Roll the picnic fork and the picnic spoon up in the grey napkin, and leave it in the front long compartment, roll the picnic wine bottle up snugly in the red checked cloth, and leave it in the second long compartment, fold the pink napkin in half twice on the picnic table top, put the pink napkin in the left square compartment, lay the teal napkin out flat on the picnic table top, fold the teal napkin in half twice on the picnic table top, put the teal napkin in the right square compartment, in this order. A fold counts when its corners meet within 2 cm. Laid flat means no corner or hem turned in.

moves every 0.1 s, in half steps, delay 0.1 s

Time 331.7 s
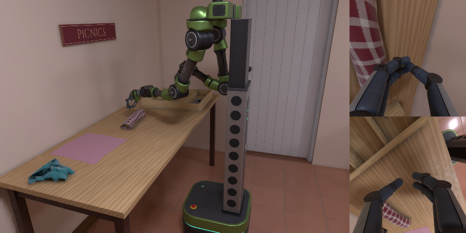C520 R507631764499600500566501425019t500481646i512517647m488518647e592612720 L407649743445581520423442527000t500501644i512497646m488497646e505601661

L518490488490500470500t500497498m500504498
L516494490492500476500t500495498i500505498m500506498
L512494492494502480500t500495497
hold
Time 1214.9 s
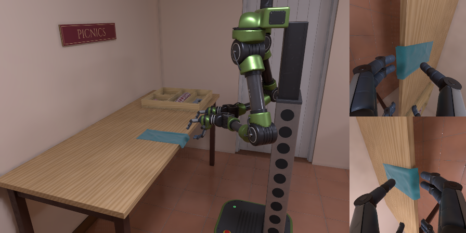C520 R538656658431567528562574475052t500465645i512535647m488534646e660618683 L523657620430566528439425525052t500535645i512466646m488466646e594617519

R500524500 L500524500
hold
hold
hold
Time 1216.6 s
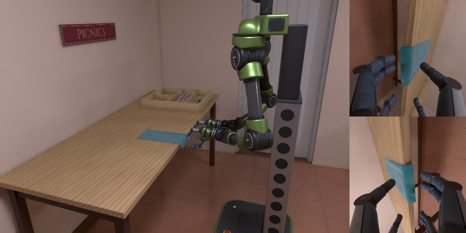C520 R532671654418550527548586484052t500465645i512535647m488534646e652625679 L521671624421550535455413520052t500535645i512466646m488466646e593624525

R480530500506496518500 L484530506508502516500
R482530504506496518500 L484530506508502516500
R480530506504498518500 L480530508508502516500
R476528508504498516500 L478526510508502516500
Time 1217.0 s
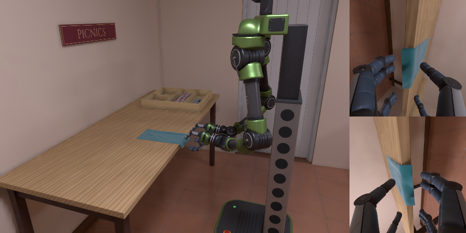C520 R529676654413541527539591488052t500465645i512535647m488534646e648627675 L518676625417540538463409517052t500535645i512466646m488466646e593626531

R470522510504498516500 L472520510506500516500
R468514512504500514500 L470514510504500512500
R464508514 L466508512504500508500
R462502514 L464504512502500504500
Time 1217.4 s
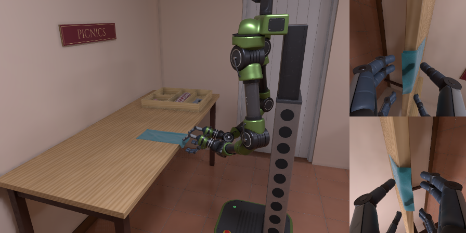C520 R524679656409532527531595491052t500465645i512535647m488534646e643629670 L513679627414532540471405514052t500535645i512466646m488466646e593628538

R466500512 L468500512
R472498510 L474500508
L484498504
hold
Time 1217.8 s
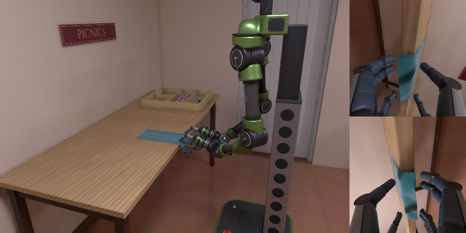C520 R518679658409531527530595491052t500465645i512535647m488534646e640630667 L508679629414531540472405513052t500535645i512466646m488466646e593629542

hold
R500500500
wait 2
R500496500 L500498502
R500494500502500502500 L498498502
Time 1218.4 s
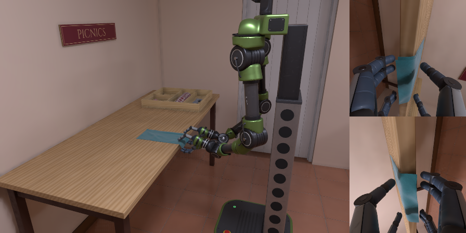C520 R517679658409531527530595491052t500465645i512535647m488534646e640630667 L507679629414531540472405513052t500535645i512466646m488466646e593629542

R500490502 L496496504
R500490502 L496494504500498500500
R502488500 L498490502
R504486498 L500486500
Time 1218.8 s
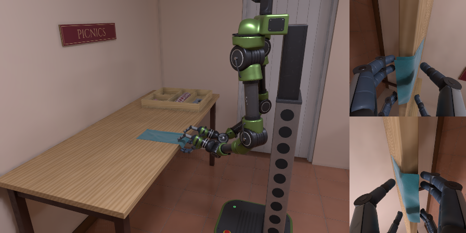C520 R517678658409530528529595491052t500465645i512535647m488534646e640630667 L507679630414531540472405513052t500535645i512466646m488466646e593629542

R504486498 L502486498
R504486498 L504484498
R506486498 L506486498
R508488498 L506486498
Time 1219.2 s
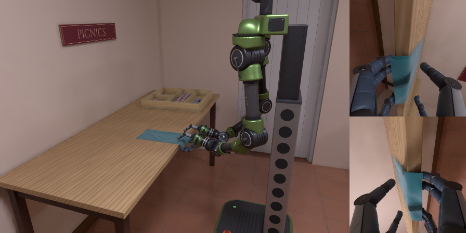C520 R518676658409530528529595491052t500465645i512535647m488534646e642629668 L507676630413531539472405513052t500535645i512466646m488466646e593629541

R508488498 L506488498
R508488498 L506488498
R506488498 L506488498
R506488498 L506486498
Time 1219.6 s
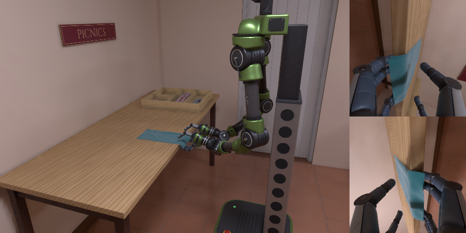C520 R519674658409531528529595491052t500465645i512535647m488534646e643629669 L508674629413531539472405513052t500535645i512466646m488466646e594629539

R504488498 L504488498
R504488498 L504488498
R504488498 L504486498
R504486498 L504486498
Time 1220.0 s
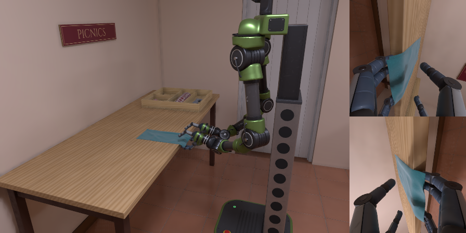C520 R519672658409530528529595491052t500465645i512535647m488534646e645629669 L508672629413531539472405513052t500535645i512466646m488466646e594628538

R504488498
R504490500 L502492500
hold
hold
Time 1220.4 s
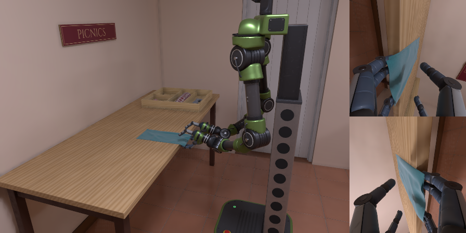C520 R520670657409531528529595492052t500465645i512535647m488534646e646629670 L508671629413531539472405513052t500535645i512466646m488466646e594628537

hold
hold
R498500500t500508500i500492500m500492500 L502498498t500492500i500508500m500508500
Rt500512500i500488500m500488500 Lt500488500i500512500m500511500
R496498500500498500500t500512500i500488500m500488500 L502496498t500488500i500512500m500511500
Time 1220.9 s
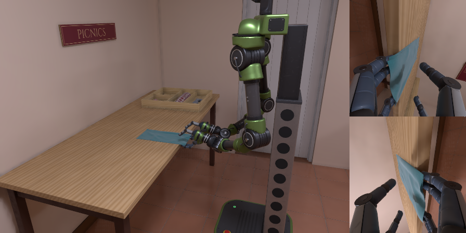C520 R520670658409530528529595491041t500471645i512529647m488529647e645629670 L509671629413531539472405513041t500529645i512471646m488471646e595628537

R496498502t500503500i500498500m500498500 L502496500500502500500t500498500i500502500m500501500
R494496502t500507498i500494499m500494499 L502496500t500493498i500505499m500505499
R494498502t500502500i500498500m500498500 L502496500t500499500i500501500m500500501
R494496500t500508498i500493499m500494499 L502496498t500493498i500505499m500505499
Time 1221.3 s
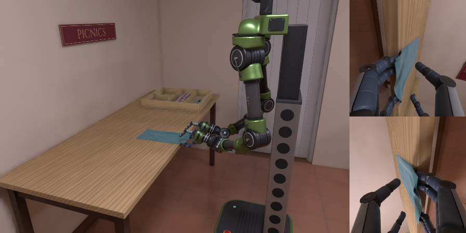C520 R519670658409530527529595492026t500479644i512522646m488522646e645629669 L509670629414531540472405513028t500522644i512477646m488477646e595628537

Rt500499501i500499500m500499500 L500496498t500501501i500501501m500501501
Lt500497500i500502500m500503500
R500498500 Lt500493498i500506498m500506498
Rm500501501 Lt500501501i500500501m500501500
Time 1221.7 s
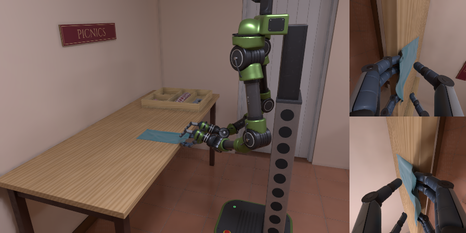C520 R518670658409531527529595492025t500478645i512521646m488520646e645629669 L509670629414531540472405513022t500519644i512480646m488480646e595628536

Li500499500
Li500497501
hold
Rt500505500i500496500m500494500 Lt500495500i500504500m500504500
hold
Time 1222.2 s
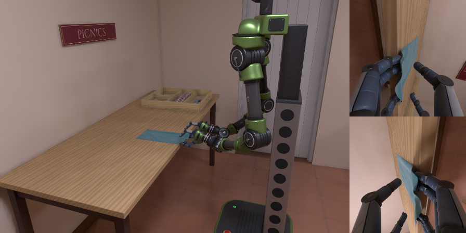C520 R518669658409531527529595492026t500478645i512521646m488521647e645629669 L509670629414531540472405513025t500521646i512479646m488480646e595628536

Rt500505500i500496500m500494500 Lm500504500
Rt500505500i500496500m500494500 Lt500495500i500504500m500504500
Rt500505500i500496500m500494500 Lt500495500i500504500m500504500
Rt500505500i500496500m500494499 Lt500495500i500504500m500504500
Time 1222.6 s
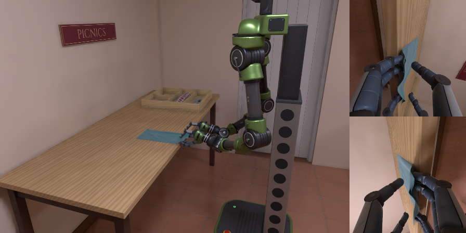C520 R518669658409531527529595492014t500484645i512516646m488514647e645629669 L509670629414531540472405513014t500515646i512484646m488484646e595628536

Rt500505500i500496500m500494499 Lt500495500i500504500m500504500
Rt500505500i500496500m500494500 Lt500495500i500504500m500504500
Rt500505500i500496500 Lt500495500i500504500m500504500
Rt500505500i500496500m500495500 Lt500495500i500504500m500505500
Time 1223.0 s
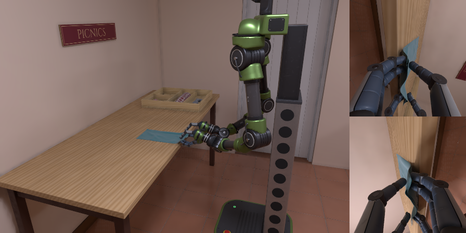C520 R518669658409531527529595492002t500490645i512512646m488507647e645629669 L509670629414531540472405513003t500509646i512489646m488489646e595628536

Rt500505500i500496500m500494500 Lt500495500i500504500m500505500
Rt500505500i500495500m500494500 Lt500495500i500505500m500505500
Rt500506499i500495500m500494499 Lt500495500i500505500m500505500
Rt500502499i500495500m500496498 Lt500495499i500506499m500506499
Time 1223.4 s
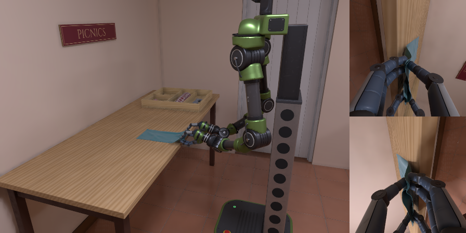C520 R518669658409531527529595492000t500493647i512507647m488506649e645629669 L509670629414531540472405513000t500506647i512491647m488492647e595628536

Ri500495500 Lt500498499i500507499m500507499
Ri500494499 Li500508499m500508499
Rt500509497i500496498m500492497 Lt500491496i500506497m500506497
Rt500514494i500493496m500488495 Lt500485493i500509495m500510495
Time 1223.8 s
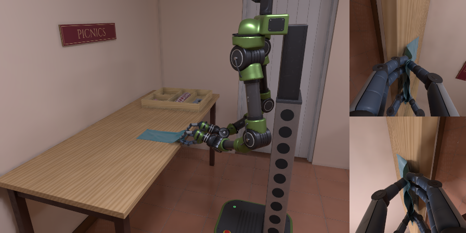C520 R518669658409531527529595492000t500492647i512505648m488505648e645629669 L509670629414531540472405513000t500508648i512494648m488494649e595628536

Rt500519490i500489493m500484492 Lt500479490i500513493m500514493
Rt500519490m500484492 Lt500480490i500514493m500515493
Ri500488494
Rt500518491 Lt500481490
hold
R500496500498500498500 L500494500
R500490502 L498490500498500500500
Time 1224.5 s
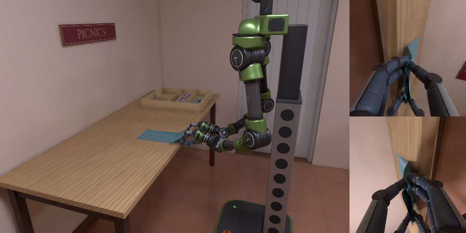C520 R518669658409531527529595492000t500494646i512505647m488505648e645629669 L509670629414531540472405513000t500505647i512494647m488494648e595628536

R496484502498500496500 L496484502498500498500
R494478502498500494500 L494478502498500494500
R492472502498500494500 L492470504498500492500
R490466502498500492500 L490464502496500492500
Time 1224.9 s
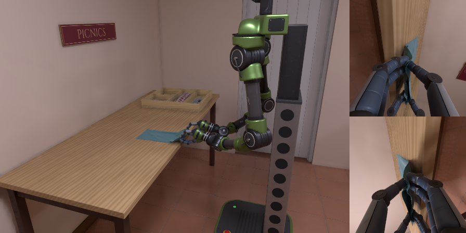C520 R517667658409533526532594490000t500494646i512505647m488505648e647628669 L508667629414533540470406514000t500505647i512494647m488494648e596627535

R490458504496500490500 L490458504496500490500
R488452506496500488500 L490452504496500490500
R488448506496500488500 L490448504496500488500
R488444504496500488500 L490446504496500488500
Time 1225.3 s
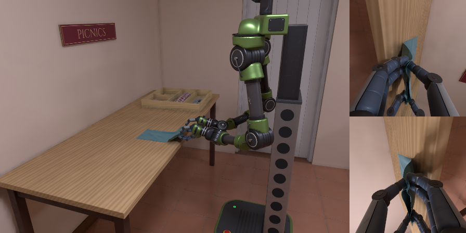C520 R515660659412539526537592488000t500494646i512505647m488505648e649628669 L506660630416539539465408516000t500505647i512494647m488494648e598627534

R490444504496500488500 L488444504496500486500
R490444504494500486500 L488444506496500486500
R490444504494500486500 L488442506494500486500
R490442502494500486500 L488442506494500486500
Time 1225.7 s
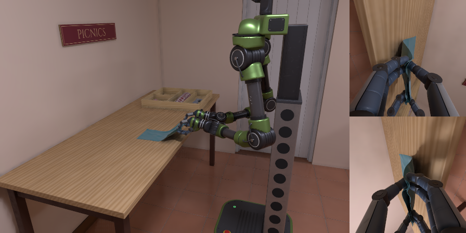C520 R513652660415547525544588486000t500494646i512505647m488505648e650628669 L504652630420547537457412519000t500505647i512494647m488494648e599626533

R490442502496500486500 L490442506496502486500
R490444502496500486500 L490442504496502486500
R490444502496500486500 L492442502496500486500
R492444502494498486500 L492442502494500486500
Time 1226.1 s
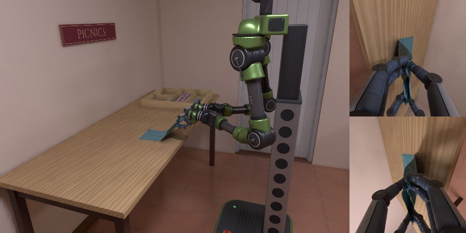C520 R511643661419554523552584483000t500494646i512505647m488505648e648628668 L502642631424554536450416521000t500505647i512494647m488494648e599627535

R494444502494498486500 L494444502494500486500
R496444502494500486500 L494444502494500486500
R496444502496500486500 L496444500494500486500
R496442500496500484500 L496444498494500486500
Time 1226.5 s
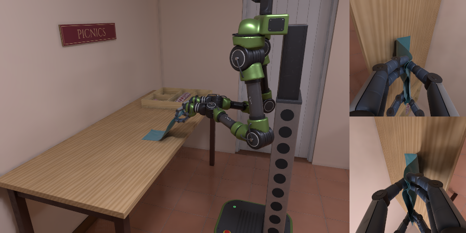C520 R510633661424561521558579480000t500494646i512505647m488505648e645629666 L500633632429561534443421524000t500505647i512494647m488494648e598628539

R496444500496500484500 L496444498496500486500
R498444500496500486500 L496442500496500486500
R498446500496500488500 L498442500496500486500
R500446500496498488500 L502442502494502488500
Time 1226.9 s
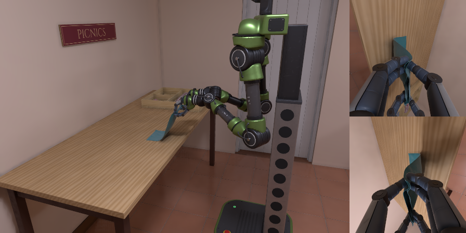C520 R509624661429568519564573478000t500494646i512505647m488505648e638630664 L499624631434568532437427526000t500505647i512494647m488494648e594629545

R500444500496498488500 L502442502494502488500
R500442500496500488500 L502444500494502488500
R500442500496500488500 L500444500496500488500
R500442500494500488500 L500444502496500488500
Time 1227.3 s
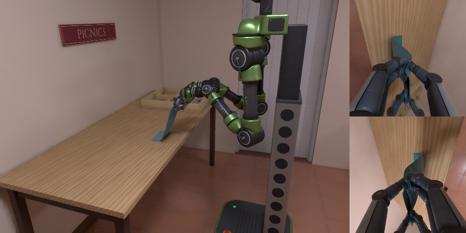C520 R509615661434573517569568476000t500494646i512505647m488505648e629631662 L500615632439573530432432529000t500505647i512494647m488494648e589631552

R500444500494500488500 L502444502496500488500
R500444500496500488500 L504442502496500488500
R502444500496500488500 L504444500496500488500
R502444498496500488500 L504444500496500488500
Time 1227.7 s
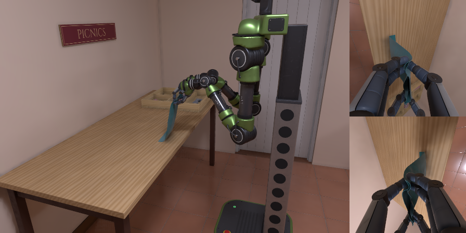C520 R509606661439578515574562475000t500494646i512505647m488505648e618631660 L500606632444578529428438530000t500505647i512494647m488494648e582631562

R502446498496500488500 L502448498496500488500
R502450498496500488500 L500450498496500490500
R502456500496500490500 L498456498496500490500
R500462500498500492500 L498462500496500492500
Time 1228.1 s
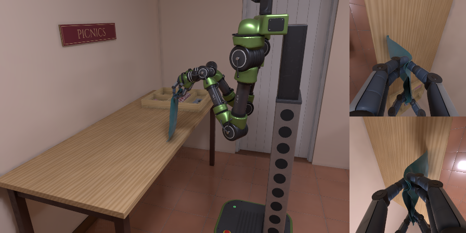C520 R509598661445582513578557473000t500494646i512505647m488505648e606629658 L500598632450582527424443532000t500505647i512494647m488494648e574630572

R502468500498500494500 L500468500498500494500
R502476500 L502476500498500496500
R502484500498500496500 L504484500
R502490500500500498500
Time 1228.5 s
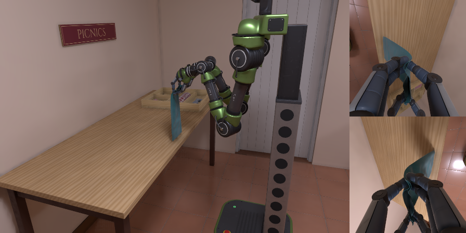C520 R509593661447584512580554472000t500494646i512505647m488505648e599627657 L499593632453584526422446532000t500505647i512494647m488494648e569628577

hold
hold
hold
hold
